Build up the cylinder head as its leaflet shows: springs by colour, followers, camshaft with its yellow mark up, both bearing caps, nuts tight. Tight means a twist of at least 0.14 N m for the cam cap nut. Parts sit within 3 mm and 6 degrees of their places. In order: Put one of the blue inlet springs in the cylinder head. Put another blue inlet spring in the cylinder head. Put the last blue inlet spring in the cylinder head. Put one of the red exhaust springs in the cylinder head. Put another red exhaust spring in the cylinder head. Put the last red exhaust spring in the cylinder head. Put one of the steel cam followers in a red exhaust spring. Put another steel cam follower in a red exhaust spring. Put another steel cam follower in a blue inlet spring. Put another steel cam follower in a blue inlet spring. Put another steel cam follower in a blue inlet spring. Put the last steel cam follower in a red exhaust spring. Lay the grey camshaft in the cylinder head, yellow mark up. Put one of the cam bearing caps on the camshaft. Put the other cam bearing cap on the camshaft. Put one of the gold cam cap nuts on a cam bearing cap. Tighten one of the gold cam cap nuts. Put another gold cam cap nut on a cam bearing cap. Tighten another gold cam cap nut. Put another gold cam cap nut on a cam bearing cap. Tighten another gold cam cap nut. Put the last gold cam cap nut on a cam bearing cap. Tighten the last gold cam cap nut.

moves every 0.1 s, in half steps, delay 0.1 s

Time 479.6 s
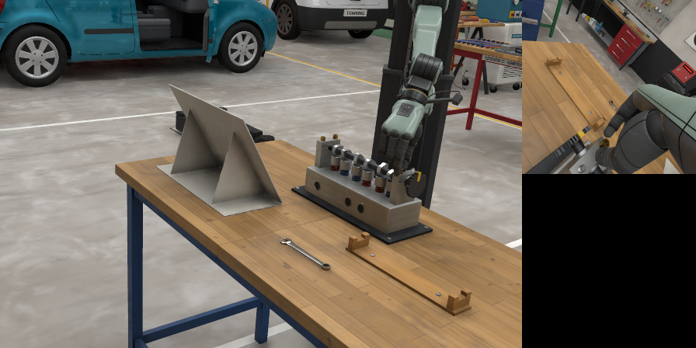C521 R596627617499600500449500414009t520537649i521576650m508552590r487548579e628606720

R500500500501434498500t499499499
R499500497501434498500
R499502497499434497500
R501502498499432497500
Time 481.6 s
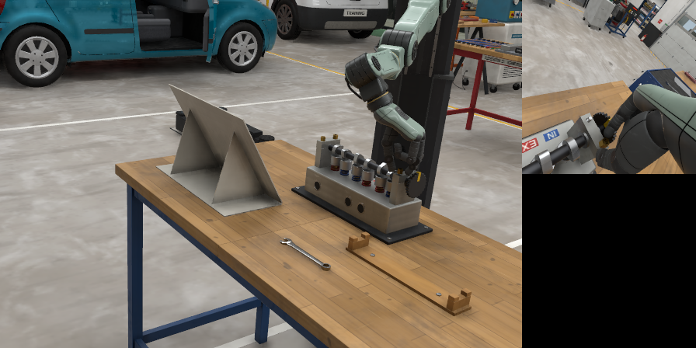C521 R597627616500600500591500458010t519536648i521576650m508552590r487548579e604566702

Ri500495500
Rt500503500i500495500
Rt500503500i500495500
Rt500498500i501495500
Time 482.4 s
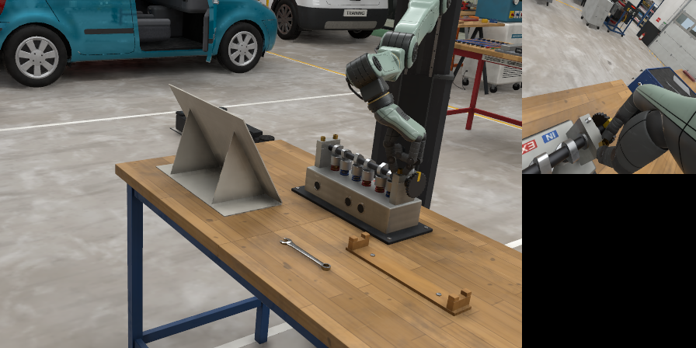C521 R597627615500600500590500455001t519540648i522568650m508552589r487549579e604569702

R499500502500538500500t503520493m500500496r500500497
R499500502500546500500m500500496r500500497
R499500502500550500500m500500496r500500497
R499500502500552500500m500500496r500501497
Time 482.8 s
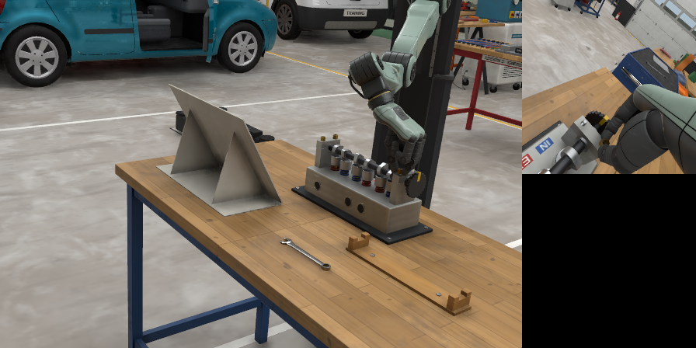C521 R597627615500600500574500433000t518542648i524567650m508552583r487549574e607584709

R501500503500554500500m500500496r500501497
R501500503500554500500
R502500501500552500500t505519494m500501497r500501497
R502500501499552502500
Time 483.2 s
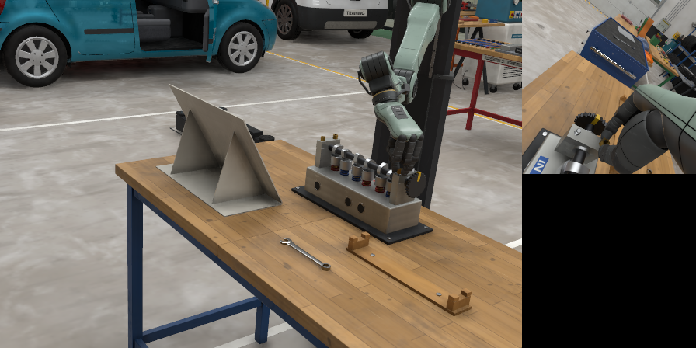C521 R596627616501600500541500409000t518542647i524568650m508552579r487550570e613597716

R502500501499554502500
R502500501502554501500t506519493m500501499r500502499
R502500501502552501500
R502500501501552503500
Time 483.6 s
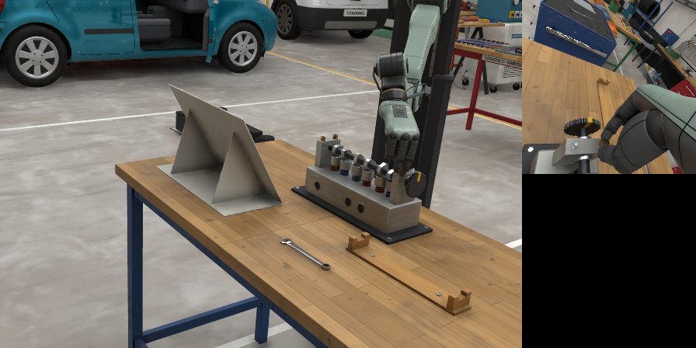C521 R596627616501600500501500400000t518542648i524567650m508553577r487551568e619604720

R502500501499554502500
R504500501500554500500
R504500501502552501500
R503500499504552501500
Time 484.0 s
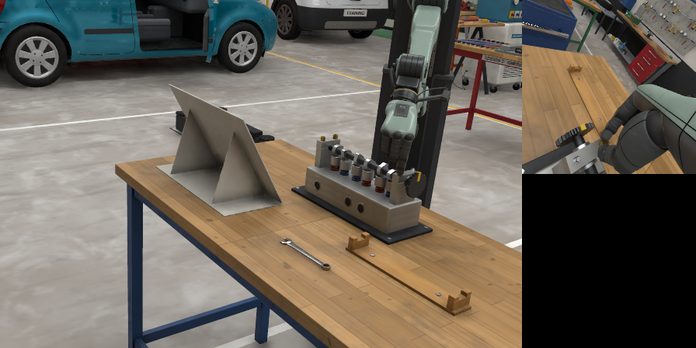C521 R596627617501600499461499408000t518542648i524567650m508554576r487552568e625607721

R504500499504554501500t507520493
R504500499501554503500
R504500499501554503500
R505498498502552501500
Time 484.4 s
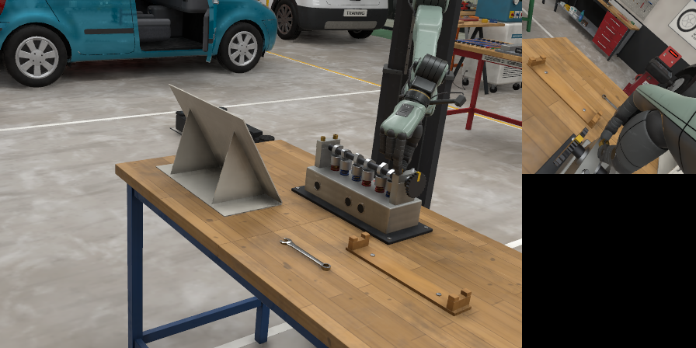C521 R596627617501600499427500431000t519541648i524567650m508554576r487552568e631606718

R505498498502552501500
R504498499502554501500
R503498497502554501500
R503498497502552501500
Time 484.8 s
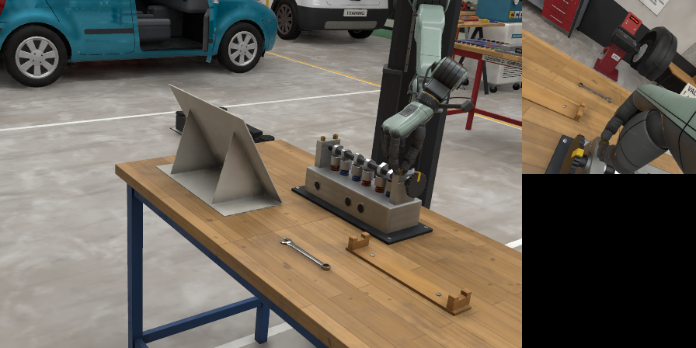C521 R596627617500600498406500466000t519541648i524567650m508554576r487552568e635600712

R503498497502552501500
R503498497502554501500
R504498495503552499500t508521493i502480492
R504498495503546499500
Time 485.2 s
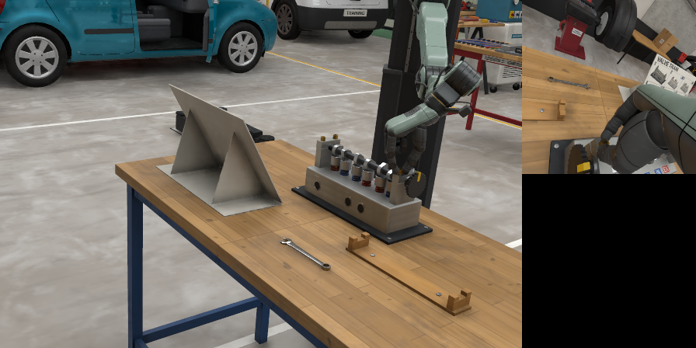C521 R596627618500600499400500506000t519541648i524567650m508554576r487552568e637589704

R501498496502540501500
R501498496500534500500
R501498496501526498500
R501498496501516498500
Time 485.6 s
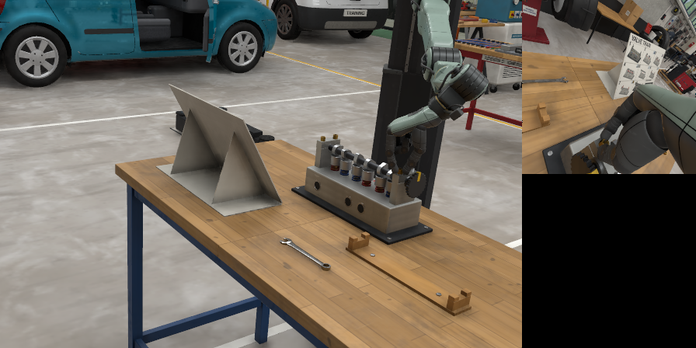C521 R597627618499600499407499537000t519542648i525567650m508554576r487552568e636574695

hold
Rt509521492
R501498496501500498500
hold
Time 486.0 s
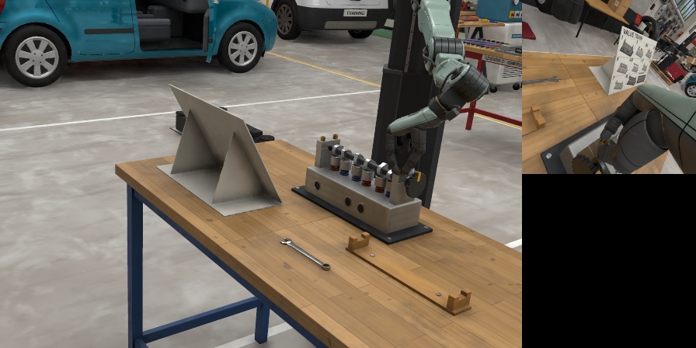C521 R597627618499600499410500544000t519542648i525567650m508554576r487552568e636568693

Rt509519493
Rt505509498i500491497
Rt499500500i500501500
Rt500499500
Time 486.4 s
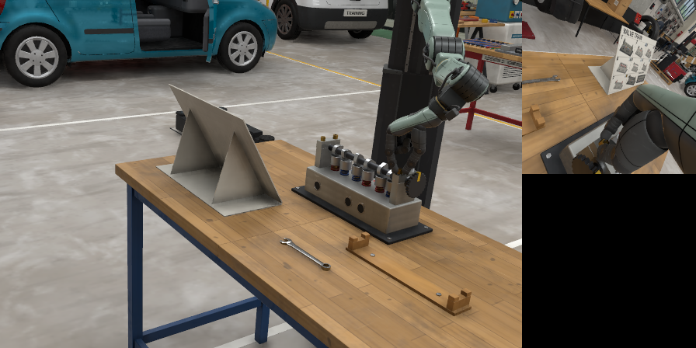C521 R597627618499600499410500544000t520542648i525567650m508554576r487552568e636567693

hold
Rt501499500i500500499
Ri500501500
Rt500495500i499505500m500500501r500499501
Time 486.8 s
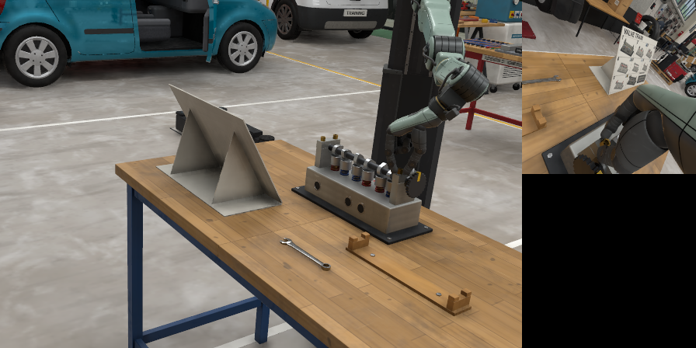C521 R597627617500600499410500544003t519540648i525570650m508554576r487552568e636567693

Ri498507500m500499506r500498505
Ri497505500m500498509r500497508
Rt500500501i497502500m500499509r500497508
R500500500500492500500m500500507r500499506
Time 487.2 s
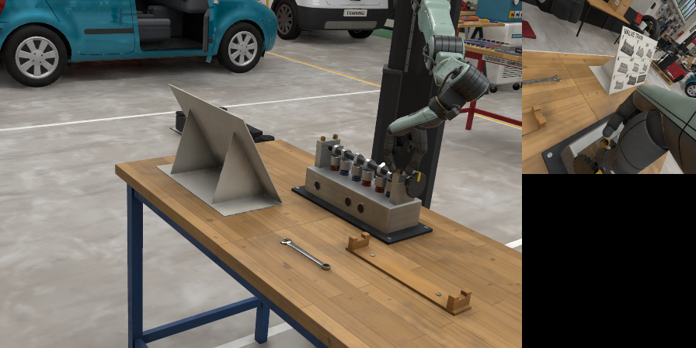C521 R597627617500600499410500544010t519535648i523576650m508552582r487550573e636566693

R500500500500482500500m500500503r500500504
R499502502502472501500m500500502
R499502502500464500500
R499502502500458500500
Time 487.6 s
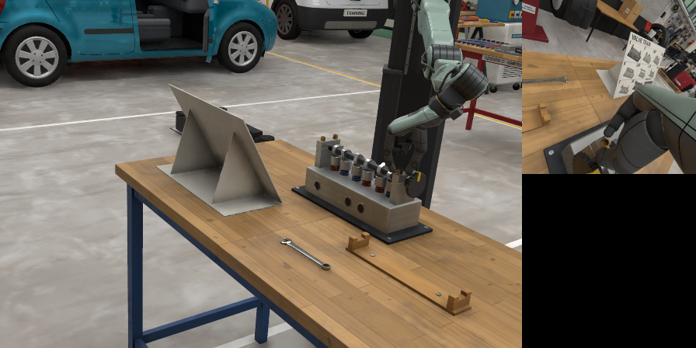C521 R597627617500600500405500532009t519536649i521577650m508552588r487549579e636575696

R499500502500452500500
R498500499500446500500
R498502499500440500500
R498502499500436500500
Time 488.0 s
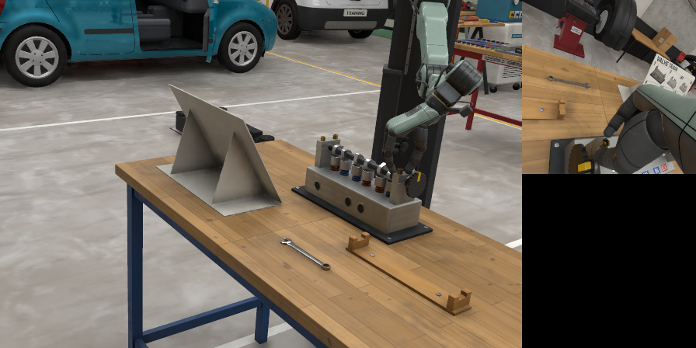C521 R597627617500600500400500496009t519536649i521577650m508552589r487549579e636591705

R500502500498434499500
R500502500498434499500m500500501
R500502500498434499500
R500502500500434500500
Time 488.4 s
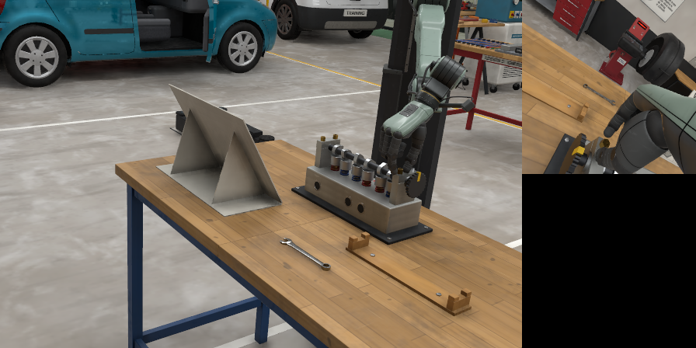C521 R596627617500600500414500449009t519536649i521577650m508552589r487549579e633602714

R500502500500434500500
R498502499499434497500
R501502498499434497500
R501502498499434497500
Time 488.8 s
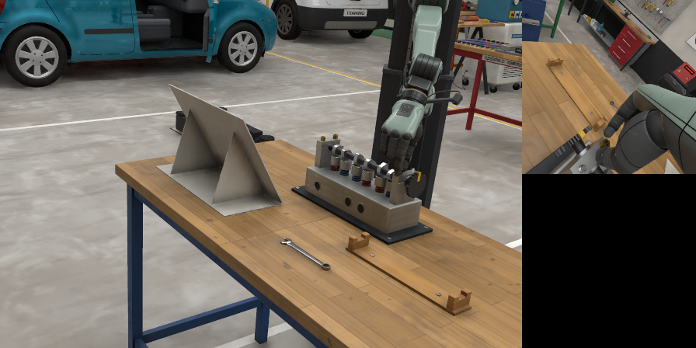C521 R596627616500600500450500413008t519537649i521576650m508552590r487549579e628607720

R501502498501434498500t500499499
R498502499501434498500
R498502499499432497500
R500500500499432497500
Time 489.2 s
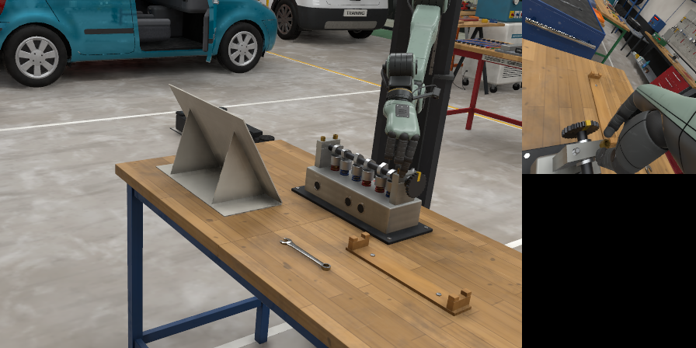C521 R597627616499600500498500400009t519536648i521576650m508552590r487549579e620605720

R500500500501434498500
R501498498501434498500t500500501
R501500498501436498500
R500500500501438498500
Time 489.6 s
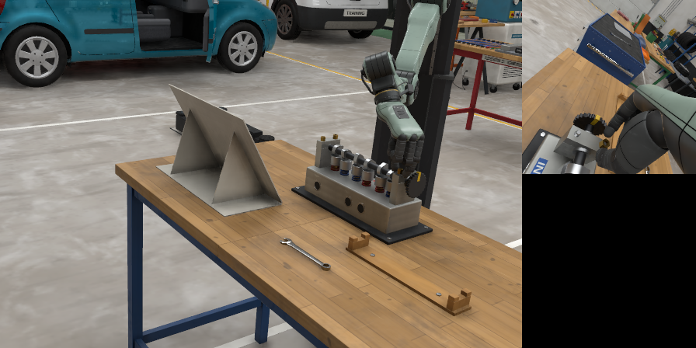C521 R597627616499600500548500412010t519536648i521576650m508552590r487549579e612596715

R499498502501444498500
R499498502501452498500
R500500500503458499500
R501498498502466501500
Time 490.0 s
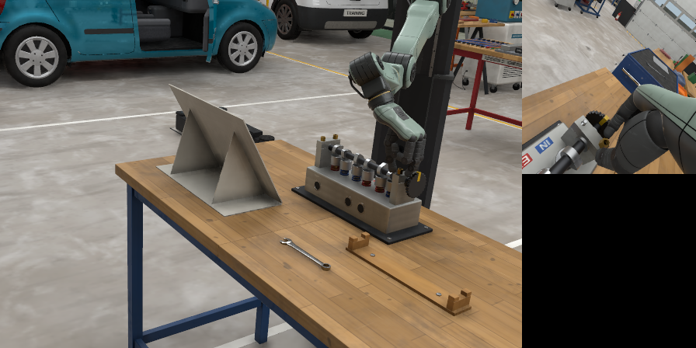C521 R597628616500600500580500440009t519536649i521576650m508552590r487549579e606581707

R503498499500472500500
R502498501500484500500
hold
R499500502500500500500
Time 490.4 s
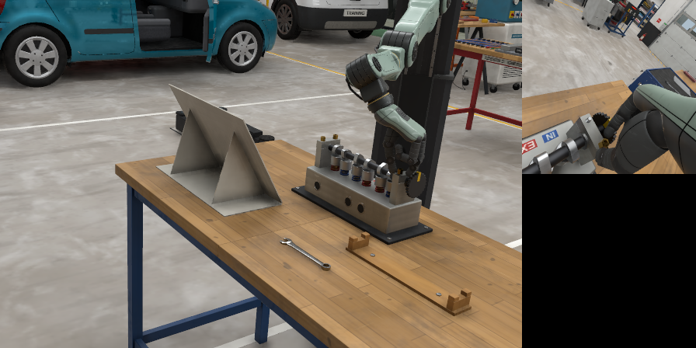C521 R597627615500600500591500458009t519536649i521576650m508552590r487549579e604566701

hold
hold
hold
R500498500t500505500i500497500
R497496501t500506500i500495500
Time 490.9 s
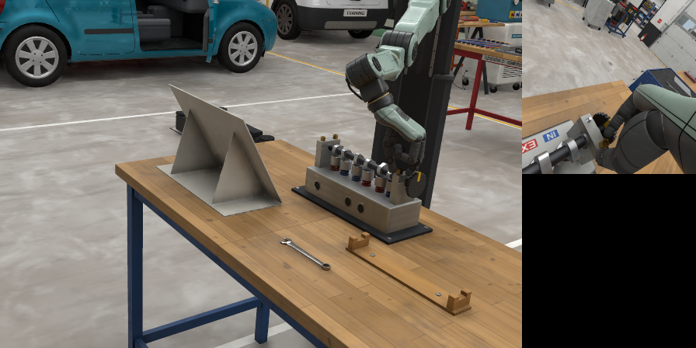C521 R597627615500600500591500458009t519536649i521576650m508552590r487549579e604566702

Rt500506500i500494500
Rt500506500i500494500
Rt500501500i501494500
Rt501506498i501495498m500500499
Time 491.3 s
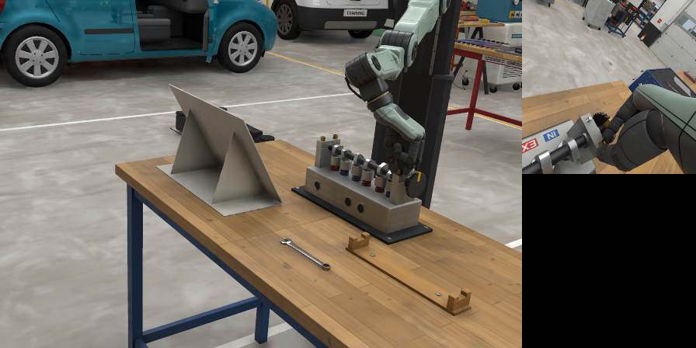C521 R597627616500600500591500458001t519541650i521571651m508552590r487549579e604566702

Rt501515495i502487495m500500497r500500497
Rt503523491i504480491m500499496
R500500500500508500500t503524491i504478491m500500496r500500496
R500500500500518500500m500500496r500500497
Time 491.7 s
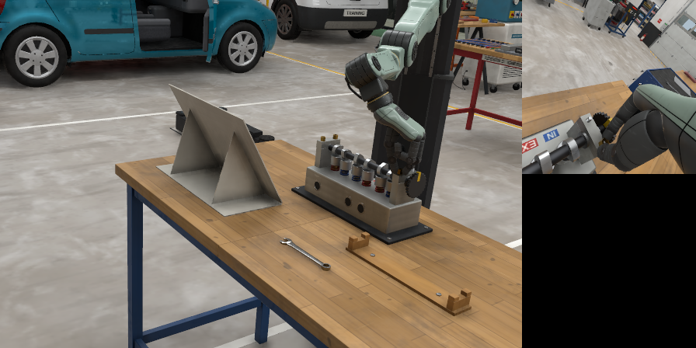C521 R597627616500600500591500458000t519543649i522569650m508552587r487549577e604566702

R502498501500528500500m500500496r500500497
R500498500500536500500m500500496r500500497
R500500500500544500500m500500496r500501497
R500500500500550500500
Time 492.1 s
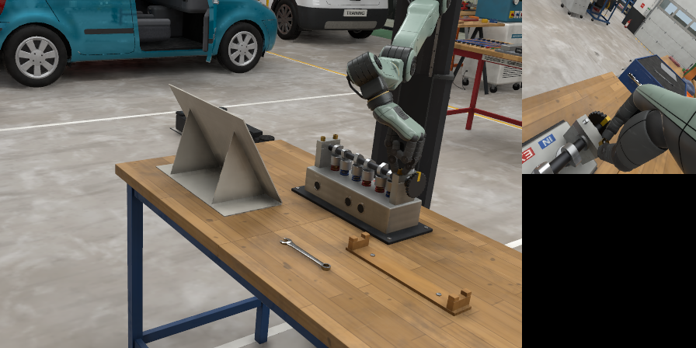C521 R597627616500600501581500441000t519543649i522569650m508552582r487549573e606580707

R500498500500554500500m500500496r500501497
R500498500500554500500
R500500500499552502500m500501498r500501497
R500500500499552502500
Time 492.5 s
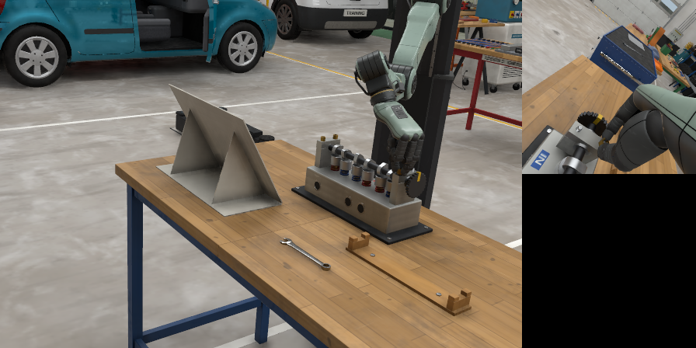C521 R596627616501600501551500414000t519543649i522569650m508552577r487550569e611594714

R500500500500554500500t504524491m500502499r500501499
R500500500500554500500
R500498500499552502500
R501498498499552502500
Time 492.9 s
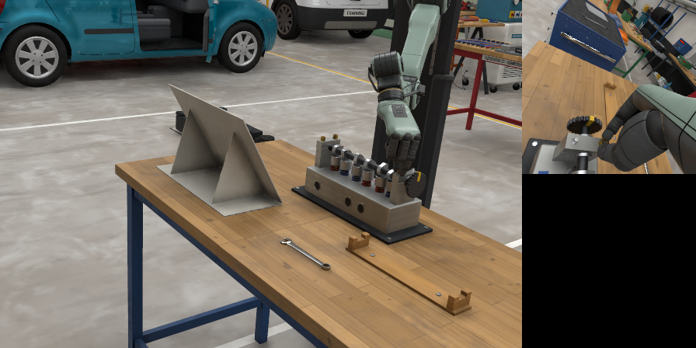C521 R596627616501600500512500401000t519543649i522569650m508554576r487551568e617603719

R501498498500554500500
R501498498500554500500
R501498498501552503500
R501498498501552503500
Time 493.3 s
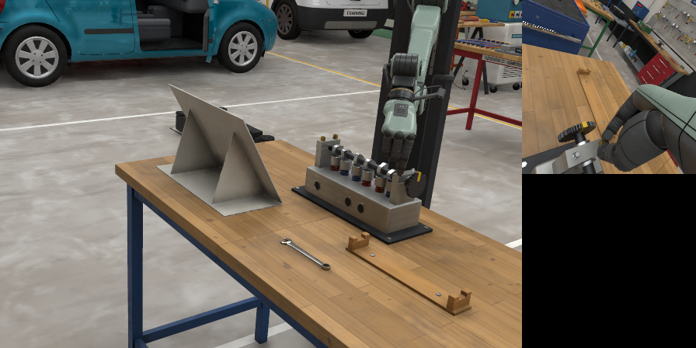C521 R596627617501600499472500404000t519543649i522569650m508554576r487551568e624607721

R501498498502554501500
R501498498502554501500
R501498498501554503500
R501498498501554503500
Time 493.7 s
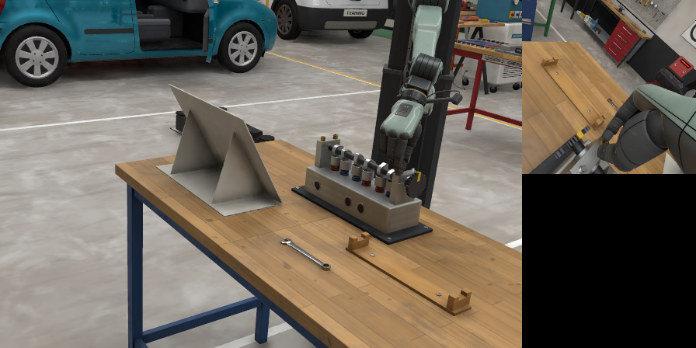C521 R596627617501600499436500423000t519543649i522568650m508554576r487551568e629606719

R501498498502552501500
R501498498502552501500
R501498498502554501500
R499498497502554501500
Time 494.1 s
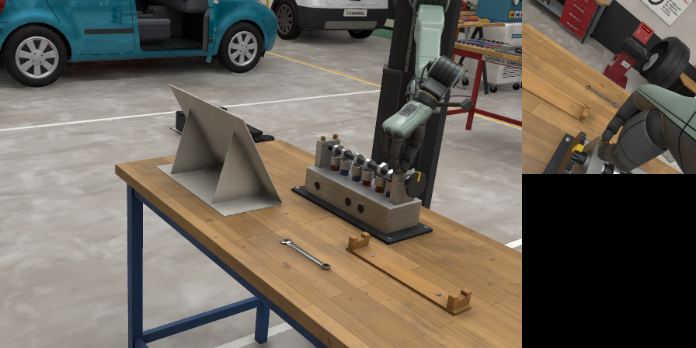C521 R596627617501600499411500455000t518543649i522569650m508554576r487551568e634602714

R501498498502554501500
R500498500502554501500t507524491
R500498500502554501500
R501498498502552501500
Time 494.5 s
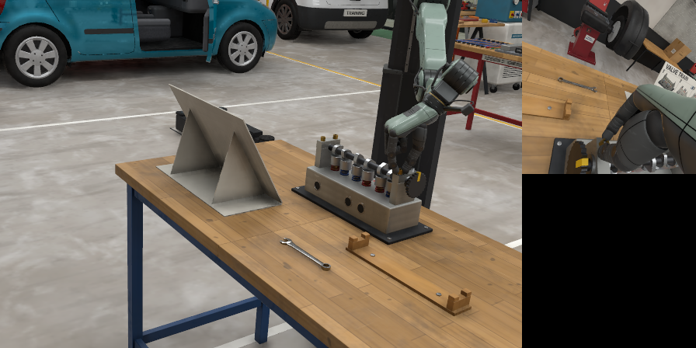C521 R597627617500600499400500494000t518543649i522569650m508554576r487551568e636592706

R499498497502548501500
R499498497502542501500
R499498497501534498500
R499498497501528498500
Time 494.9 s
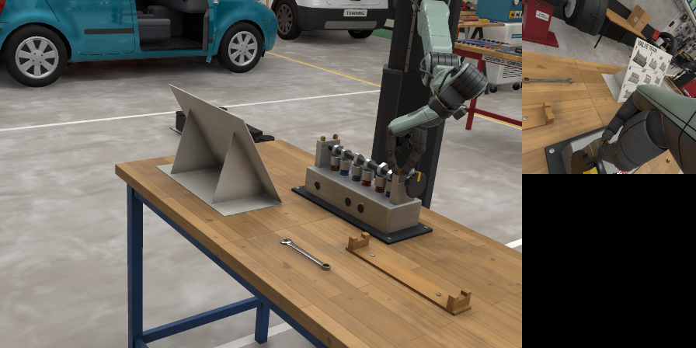C521 R597627617499600499405499530000t519543649i522569650m508554576r487551568e636577697

R498498499501518498500
hold
hold
Rt505517495i502485495
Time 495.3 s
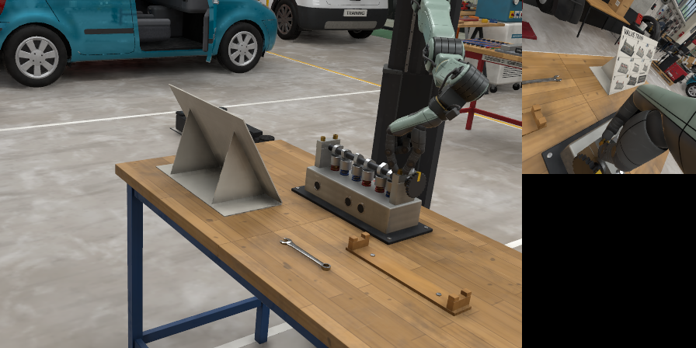C521 R597627617500600499410500544000t518543649i522569650m508554576r487551568e636568693

Rt502505499i501496499
Rt500499500i501500500
Ri500500499
Rt501500500i500500499
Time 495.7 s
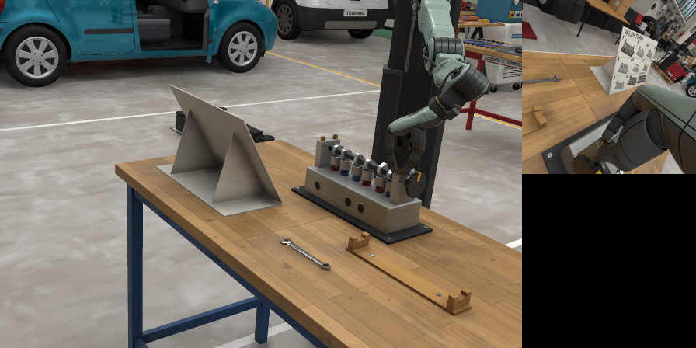C521 R597627617500600499410500543001t518542649i522570650m508554576r487551568e636568693

Rt501500500i500501500
R500500500502500501500t501498499i500503500
Rt501495499i499506500m500500502r500499504
Rt502494499i499505500m500498508r500499506
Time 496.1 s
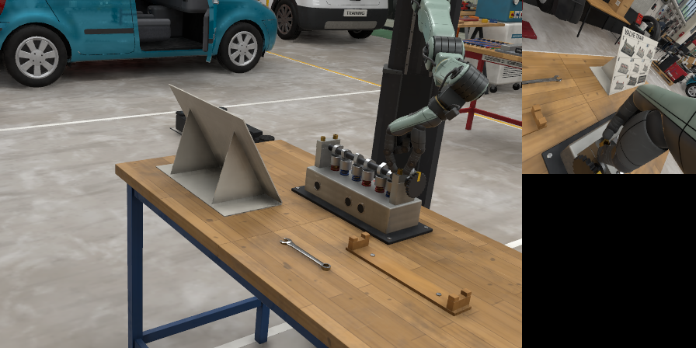C521 R597627617500600500410500543004t518540649i522571650m508554576r487551568e636566693

Rt501497500m500499505r500499506
R499500502500498500500m500499507r500499506
R500500500500488500500m499501505r500499506
R500500500500476500500t500501500r500499504
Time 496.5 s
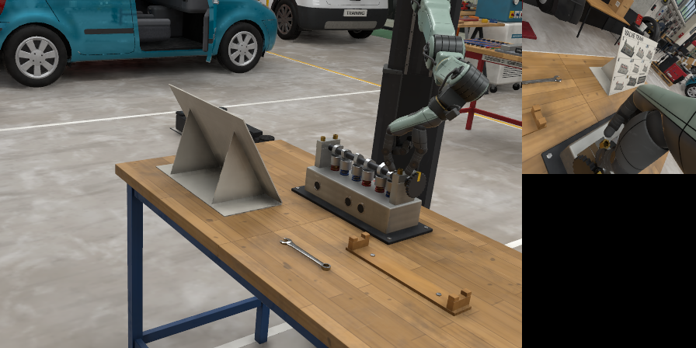C521 R597627617499600500410500543010t519535648i521576650m508553583r487550575e636567693

R501500503500466500500m500500503r500499502
R501502503500462500500m500500502
R499502502500456500500m500500502r500500501
R497500501500448500500m500500502
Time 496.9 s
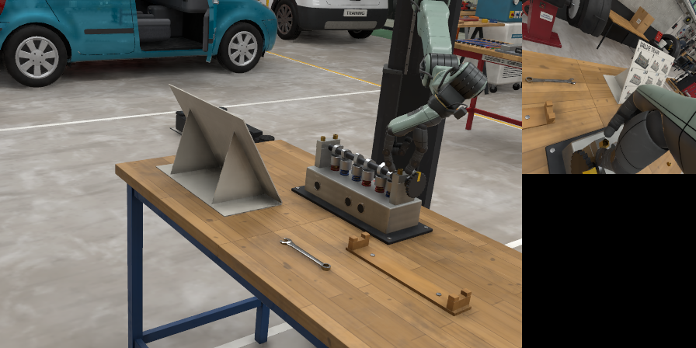C521 R597627617500600500402500521010t519536648i521577650m508553588r487548579e637582699

R498500499500442500500
R498500499500438500500
R500500500500436500500
R500502500498434499500
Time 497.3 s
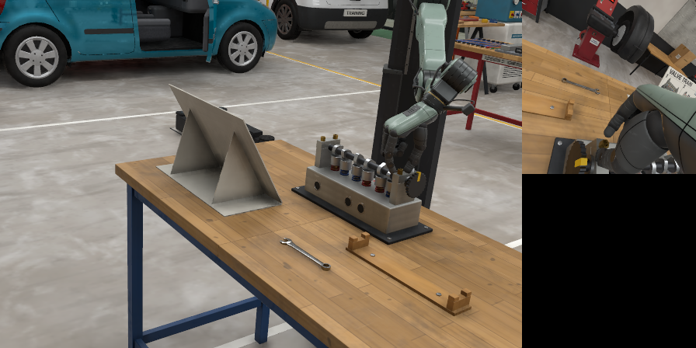C521 R596627617500600500403500478010t519536648i521577650m508553589r487549580e636596709

R498500499498434499500
R498500499498434499500
R498500499500434500500
R500502500501434498500
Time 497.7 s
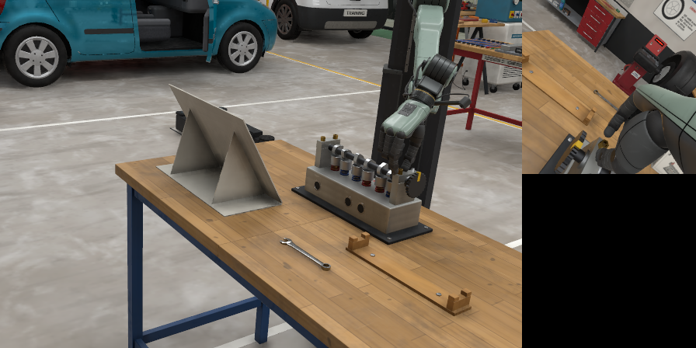C521 R596627617500600500426500433010t519536648i521577650m508553590r487549580e631605717

R501500498499434497500
R500500500499434497500
R500500500499434497500
R498500499499434497500
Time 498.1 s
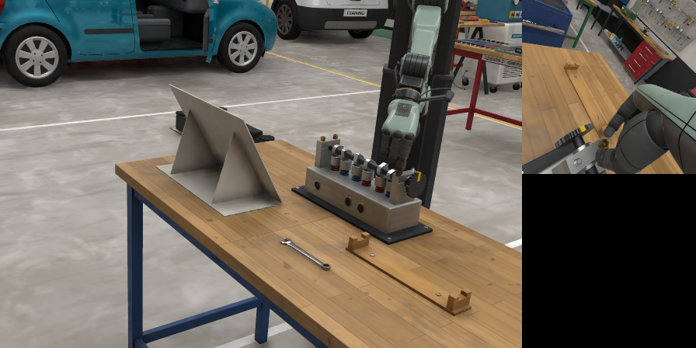C521 R596627616499600500468500405010t519536648i521577650m508553590r487549580e625607721

R499500497501434498500
R501502498501434498500
R500500500501434498500
R500500500501434498500
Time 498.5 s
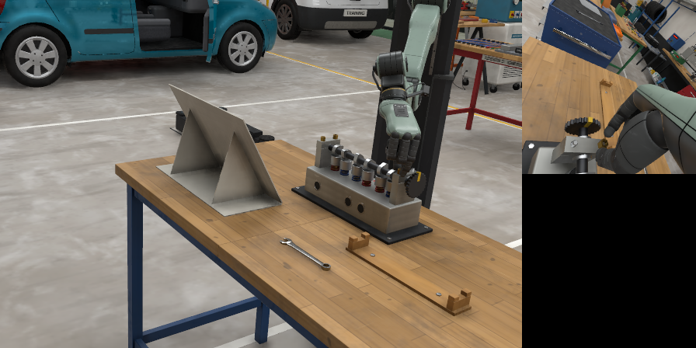C521 R596627616499600500518500402010t519536648i521577650m508553590r487549580e617602719

R502498501501434496500
R500500500501438496500
R500500500501440498500
R502500501501448498500
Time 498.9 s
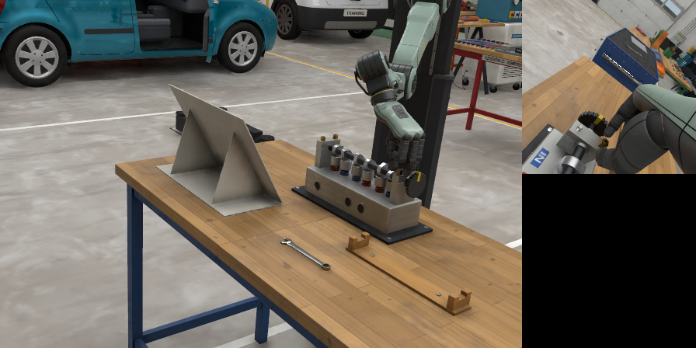C521 R596627616500600500563500422010t519536648i521577650m508553590r487549580e609590712

R502498501501454498500
R500498500500460500500
R500498500500468500500
R501498503500480500500
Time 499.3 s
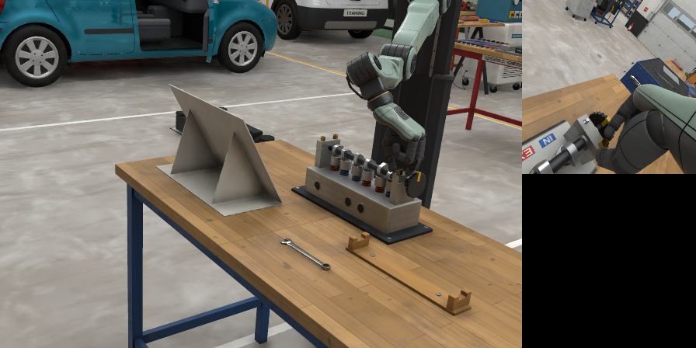C521 R597627615500600500586500450010t519536648i521577650m508553590r487549580e605574704

R499498502500492500500
R500500500
hold
hold
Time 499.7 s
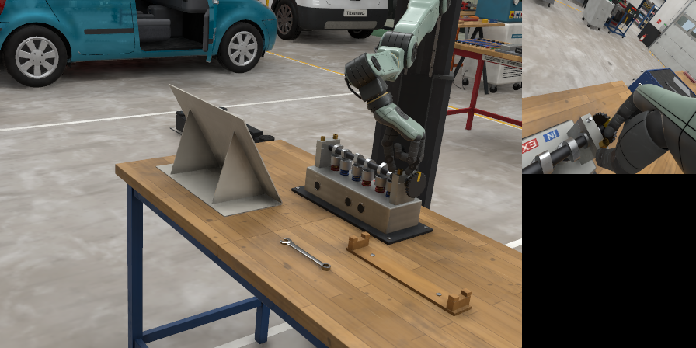C521 R597627616501600500591500458010t519536648i521577650m508553590r487549580e604567702

Rt500502500i500498500
Rt500504500i500496500
R500502500
Rt500503500i500496500
Rt500503500i500496500
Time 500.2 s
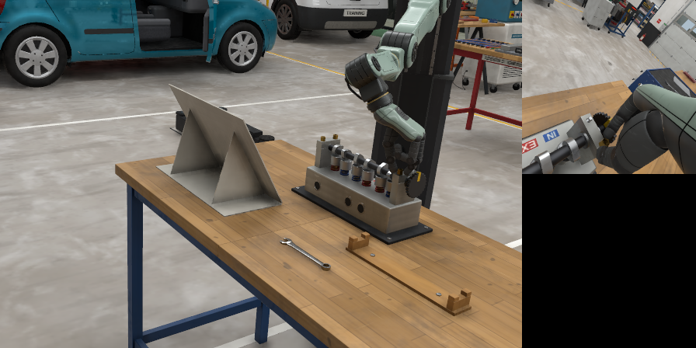C521 R597627616501600500591500458004t520539648i521573650m508553590r487549580e604567702

Ri501496500
Rt500498500i501496500
Rt500506498i501493498m500500499r500500499
Rt501515495i502486494m500499496r500500496
Rt502522492i503479491
